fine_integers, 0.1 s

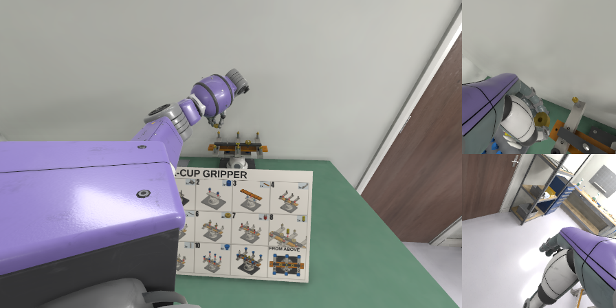R 380 -438 476, 0 0 -100, 98 -18 0, 96, tips 15 -12 123, 21 106 124, 4 106 125, -13 107 122. L 378 721 258, -1 7 -100, 45 -89 -6, 20, tips 15 -29 124, 24 -65 125, 6 -64 125, -10 -43 56. Base. Head 63 32. Camera 127 80 516, 39 76 -52, 89 -45 0
38046,-43779,47559,24081,20155,-44,9600,1500,-1198,12309,2110,10566,12424,397,10619,12530,-1252,10669,12162,37774,72068,25775,-29906,-7055,-150,2011,1527,-2916,12379,2356,-6464,12523,600,-6389,12461,-991,-4255,5583,0,0,0,11007,5504

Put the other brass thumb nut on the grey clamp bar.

38028,-43795,47544,24087,20162,-27,9600,1493,-1193,12310,2112,10562,12425,393,10616,12531,-1256,10666,12164,41215,70895,26476,-29809,-7172,-231,550,1662,-4847,11764,2199,-5430,12210,593,-5483,12122,-989,-4258,5576,-5,3,0,10988,5503
